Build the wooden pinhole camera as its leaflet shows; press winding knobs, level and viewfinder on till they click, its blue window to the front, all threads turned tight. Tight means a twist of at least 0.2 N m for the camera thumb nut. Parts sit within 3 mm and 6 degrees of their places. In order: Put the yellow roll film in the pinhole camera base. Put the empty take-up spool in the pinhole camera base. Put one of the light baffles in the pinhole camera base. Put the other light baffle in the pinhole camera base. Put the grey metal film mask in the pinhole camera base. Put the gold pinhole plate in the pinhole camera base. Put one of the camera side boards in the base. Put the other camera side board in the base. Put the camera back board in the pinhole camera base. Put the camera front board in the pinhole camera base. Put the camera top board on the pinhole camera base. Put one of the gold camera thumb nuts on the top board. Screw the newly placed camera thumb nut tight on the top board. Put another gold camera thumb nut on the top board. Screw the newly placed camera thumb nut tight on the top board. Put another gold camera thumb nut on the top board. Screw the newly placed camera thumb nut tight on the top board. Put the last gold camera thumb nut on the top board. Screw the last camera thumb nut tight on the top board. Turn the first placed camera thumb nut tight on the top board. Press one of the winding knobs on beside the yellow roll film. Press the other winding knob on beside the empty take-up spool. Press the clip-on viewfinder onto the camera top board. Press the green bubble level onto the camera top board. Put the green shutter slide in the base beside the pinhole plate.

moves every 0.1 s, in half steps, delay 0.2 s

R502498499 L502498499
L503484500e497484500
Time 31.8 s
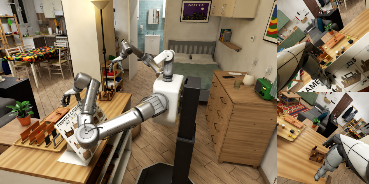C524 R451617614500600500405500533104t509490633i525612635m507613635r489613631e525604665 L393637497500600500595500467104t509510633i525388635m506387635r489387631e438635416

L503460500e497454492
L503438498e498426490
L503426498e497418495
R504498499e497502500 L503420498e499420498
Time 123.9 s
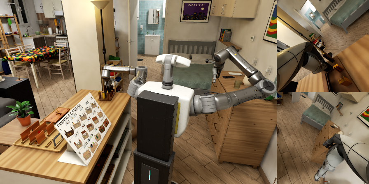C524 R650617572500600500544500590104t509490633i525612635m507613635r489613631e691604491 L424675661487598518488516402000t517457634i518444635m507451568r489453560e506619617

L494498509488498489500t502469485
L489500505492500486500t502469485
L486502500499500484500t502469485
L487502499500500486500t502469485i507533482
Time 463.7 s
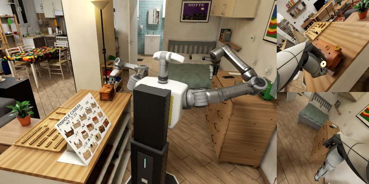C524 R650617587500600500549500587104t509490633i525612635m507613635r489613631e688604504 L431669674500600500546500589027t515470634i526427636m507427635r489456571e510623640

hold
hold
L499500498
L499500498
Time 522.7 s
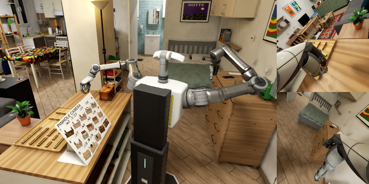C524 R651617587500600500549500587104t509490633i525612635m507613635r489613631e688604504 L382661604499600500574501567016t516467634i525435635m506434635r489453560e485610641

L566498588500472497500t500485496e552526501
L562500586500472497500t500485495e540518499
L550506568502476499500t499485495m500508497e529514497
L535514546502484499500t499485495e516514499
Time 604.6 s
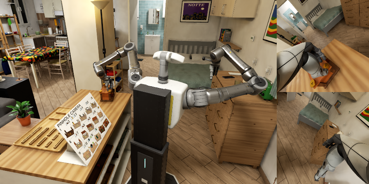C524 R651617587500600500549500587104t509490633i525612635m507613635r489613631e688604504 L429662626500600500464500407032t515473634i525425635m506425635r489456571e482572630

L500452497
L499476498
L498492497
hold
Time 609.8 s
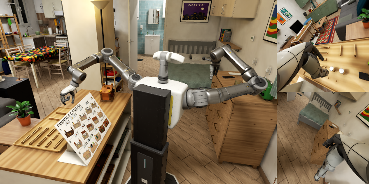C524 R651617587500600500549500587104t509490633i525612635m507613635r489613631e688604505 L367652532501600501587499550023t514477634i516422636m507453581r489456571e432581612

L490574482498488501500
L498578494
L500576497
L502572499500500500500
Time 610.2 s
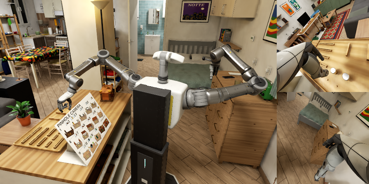C524 R650617587500600500549500587104t509490633i525612635m507613635r489613631e688604505 L363665526500600501578500563023t514477634i516422636m507453581r489456571e426583607

L502556499
L500530500
hold
hold
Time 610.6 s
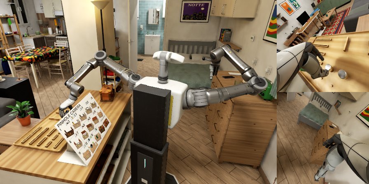C524 R650617587500600500549500587104t509490633i525612635m507613635r489613631e688604505 L363678526500600500578500563023t514477634i516422636m507453581r489456571e422585602

hold
L503514498
L503528498
L502536496
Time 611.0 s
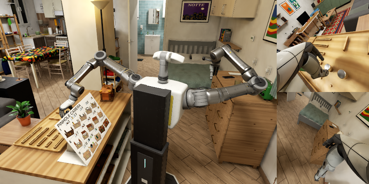C524 R651617587500600500549500587104t509490633i525612635m507613635r489613631e688604505 L363678527500600500578500563023t514477634i516422636m507453581r489456571e421585602

L500534497
L502522499
hold
hold
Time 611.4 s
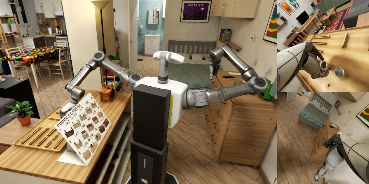C524 R650617587500600500549500587104t509490633i525612635m507613635r489613631e688604505 L363686527500600500578500563023t514477634i516422636m507453581r489456571e419586599

hold
Lt501497500i500503500
Lt501494500i500506500
Lt501494500i500506500
Lt501495500i500507500
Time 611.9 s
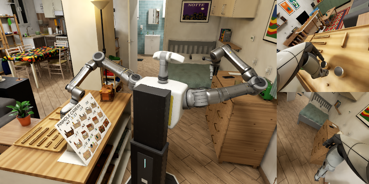C524 R651617587500600500549500587104t509490633i525612635m507613635r489613631e688604505 L363686527500600500578500563020t514475634i517424636m507453581r489456571e419586599

Lt501496500i500507500
Lt500500499i500503499
Lt501490497i502512496m500500498r500500499
Lt502479493i503522492m500500496r500500497
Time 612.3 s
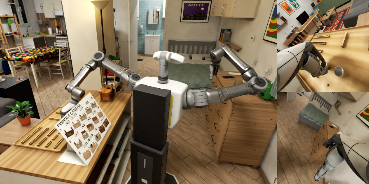C524 R651617587500600500549500587104t509490633i525612635m507613635r489613631e688604505 L363686527500600500578500563013t515470635i516429637m507453581r489456571e419586599

L500494497t503471490i505528489
L500474497t503472490m500500497r500500497
L500450497t503473491m500500497r500500497
L500422497t503474491i492526488m500500497r500500497
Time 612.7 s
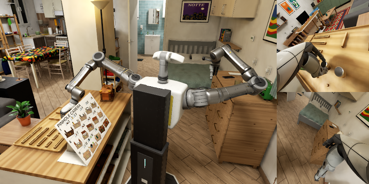C524 R650617587500600500549500587104t509490633i525612635m507613635r489613631e688604505 L363685526500600500578500563009t516468633i526432636m507453577r489456568e419586599

L500404500t504474491m500500497r500499497
L500394497i491526488m500500497r500499497
L500392497
L499404496t507473490i498527488m500500497r500499497
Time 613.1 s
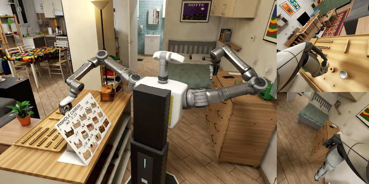C524 R651617587500600500549500587104t509490633i525612635m507613635r489613631e688604505 L363669527500600500578500562008t516468634i527433636m507453573r489456564e424584604

L500424497t507473490i505525490m500500497
L500456497t507473490m500499497r500499498
L500482497t507472490r500499499
Lt507472490m500499499
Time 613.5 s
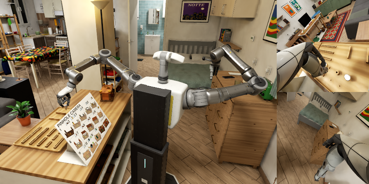C524 R651617587500600500549500587104t509490633i525612635m507613635r489613631e688604505 L363652527500600500578500563010t515469634i519432635m507453569r489455561e429583609

Lt507473489
Lt507473489i501526489
Lt507473490
L508500511500496500500t507472490i504525490
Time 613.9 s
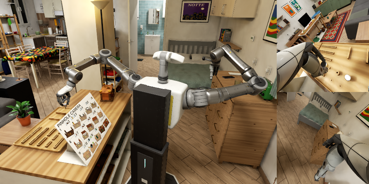C524 R650617587500600500549500587104t509490633i525612635m507613635r489613631e688604505 L363651527500600500578500563010t515468634i519432635m507452568r489454560e429583609

L520500540500492500500t508472490
L535498568500486500500t507472490
L547496589500482500500t507473490
L553498600500480500500t507473490
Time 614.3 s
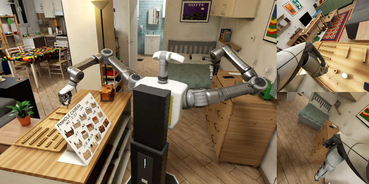C524 R650617587500600500549500587104t509490633i525612635m507613635r489613631e688604505 L366651532500600500576500565010t515468634i516432635m507452568r489454560e432583612

L552500603499480498500t507473490
L552500603500480497500t507473490
L552498603500478497500t507473490
L552498603502478499500t507473490
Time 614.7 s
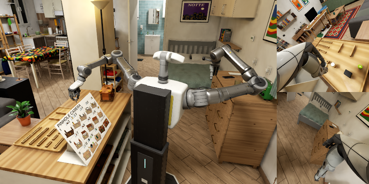C524 R651617588500600500549500587104t509490633i525612635m507613635r489613631e688604505 L376651553499600500566501575011t515469634i516432635m507452568r489454560e451588628

L552500603500480500500t507473490
L552500603502480499500t507473490e599554531
L553498604500480497500t507473490e593548521
L552498603500478497500t507473490e585540514
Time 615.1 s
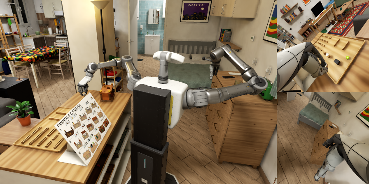C524 R651617587500600500549500587104t509490633i525612635m507613635r489613631e688604505 L387651574499600500554501584011t515469634i516432635m507452568r489454560e472602639

L552498603502478499500t507473490
L552498603503480498500t507473490
L553498604503480498500t507473490e560520499
L552498605502480499500t507473490e558514499
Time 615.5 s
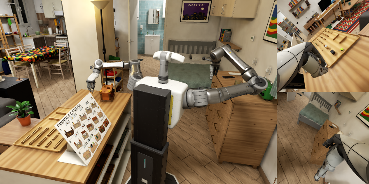C524 R651617587500600500549500587104t509490633i525612635m507613635r489613631e688604504 L398651595498600500541501591011t515469634i516432635m507452568r489454560e490611642

L552498605502480499500t507473490e547510497
L550500604502480496500e535506498
L551506601502480496500e528508498
L541518583503484498500e520508498
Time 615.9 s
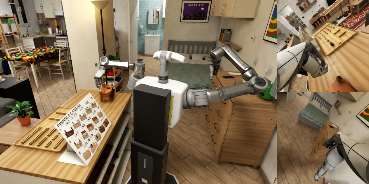C524 R651617587500600500549500587104t509490633i525612635m507613635r489613631e688604504 L409651617498600500527501596011t515469634i516432635m507452568r489454560e502615642

L525544551502490499500e513520501
L511550519502494499500
L503540505
L500522500
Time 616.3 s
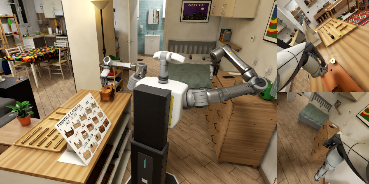C524 R651617587500600500549500587104t509490633i525612635m507613635r489613631e688604504 L416657631498600500518501598011t515469634i516432635m507452568r489454560e506618641

hold
L499500496502500499500
hold
L499498498
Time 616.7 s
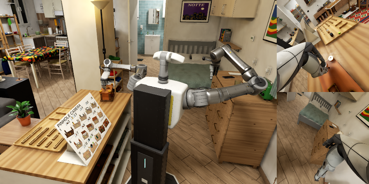C524 R651617587500600500549500587104t509490633i525612635m507613635r489613631e688604504 L416661632499600500517500598011t515469634i516432635m507452568r489454560e506621641

L499498498502500506500
L500502497503500515500
L500502497504500517500
L502500499
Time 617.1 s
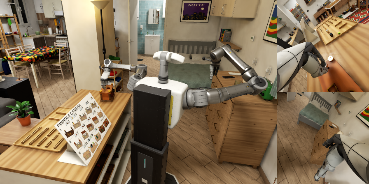C524 R651617587500600500549500587104t509490633i525612635m507613635r489613631e688604504 L416662632496600501517499599011t515469634i516432635m507452568r489454560e506621641

hold
hold
hold
hold
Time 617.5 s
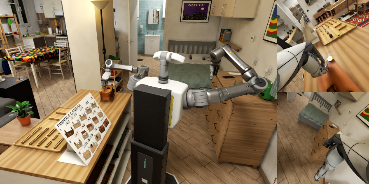C524 R651617587500600500549500587104t509490633i525612635m507613635r489613631e688604504 L416662632490600503517499598011t515469634i516432635m507452568r489454560e510624640

hold
L499502498
L499506498
L499510498
L500510497
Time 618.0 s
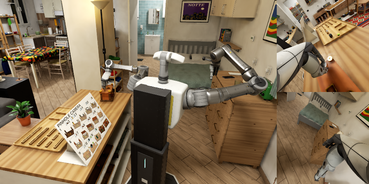C524 R651617587500600500549500587104t509490633i525612635m507613635r489613631e688604504 L416663632491600503517499598011t515469634i516432635m507452568r489454560e510625640

L500510497
L500510497
L500510497
L499510498
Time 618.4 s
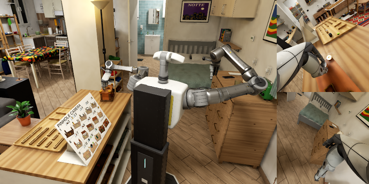C524 R651617587500600500549500587104t509490633i525612635m507613635r489613631e688604504 L416665632491600503517499599011t515469634i516432635m507452568r489454560e510626640

L499510498
L500510497
L500510497e504498499
L499508496e506502498
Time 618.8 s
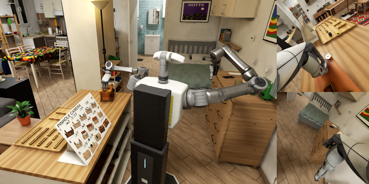C524 R651617587500600500549500587104t509490633i525612635m507613635r489613631e688604504 L416667632491600503517499598011t515469634i516432635m507452568r489454560e510628640

L500504497e506502498
hold
L499504498
L499498498
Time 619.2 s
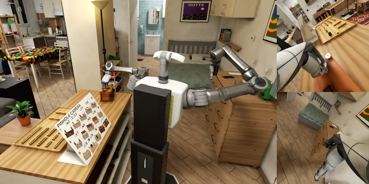C524 R651617587500600500549500587104t509490633i525612635m507613635r489613631e688604504 L416668632490599503517499598011t515469634i516432635m507452568r489454560e510628640

hold
hold
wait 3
L500506497t505470488i505528488
L500512497t505468487i505530487
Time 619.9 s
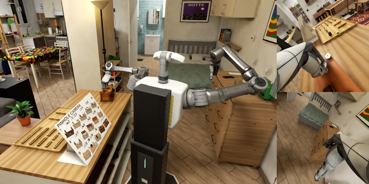C524 R651617587500600500549500587104t509490633i525612635m507613635r489613631e688604504 L416668632491600503517499598011t515469634i516432635m507452568r489454560e510628640

L499514498t505468487i504530486
L496518498t505468487i501531486
L496522498
L497522500t503468488
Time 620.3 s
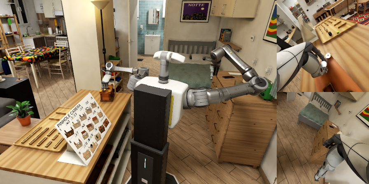C524 R651617587500600500549500587104t509490633i525612635m507613635r489613631e688604504 L416669632490599503517499598010t516468633i521432635m507452568r489454560e510628640

Lt503468488
Lt504468487
Lt504468487
Lt503468487
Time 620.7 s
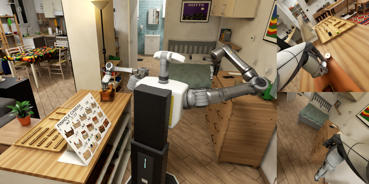C524 R651617587500600500549500587104t509490633i525612635m507613635r489613631e688604504 L416669632490599503518499598010t515469634i518433635m507452568r489454560e510629640

L499516498t503468488
L499510498t503468488
L500506500t503468488
L500502500t503468488
L499500498t503468488
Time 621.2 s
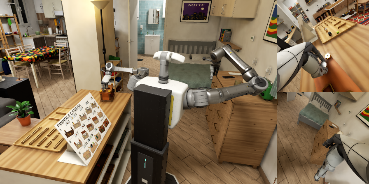C524 R651617587500600500549500587104t509490633i525612635m507613635r489613631e688604504 L416669632490599503517499598011t515469633i518433635m507452568r489454560e510629640

Lt503468488
Lt503468488
Lt503468488
Lt503475492i503524491
Lt501491498i501508498
Lt500501500i499500500
Li499499500
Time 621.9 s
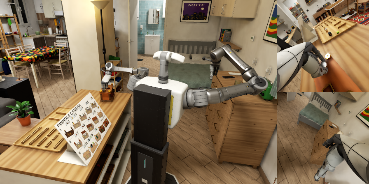C524 R651617587500600500549500587104t509490633i525612635m507613635r489613631e688604504 L416669632490600503517499598011t515469634i519433635m507452568r489454560e510629640

hold
Lt500500499i500500499
Lt500502500i501498500
Lt499505500i500494500m500501504r500501503
Li499493500m500502507r500501506
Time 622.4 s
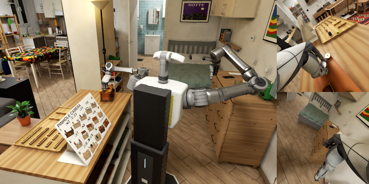C524 R651617587500600500549500587104t509490633i525612635m507613635r489613631e688604504 L416669632491600503517499598014t515471633i518430635m507452568r489454560e510629640

Lt499502501i498496500m500502508r500501506
Lm500500507r500501506
Lm500499505r500501505
L499494498m500500502r500501504
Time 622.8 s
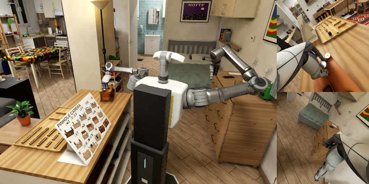C524 R651617587500600500549500587104t509490633i525612635m507613635r489613631e688604504 L416669632491600503517499598021t514476634i517424635m507454575r489455565e510629640

L500470497m500500502
L499442496e504464502
L495422486500502500500m500499501e498452504
L485418471500506500500e491456504
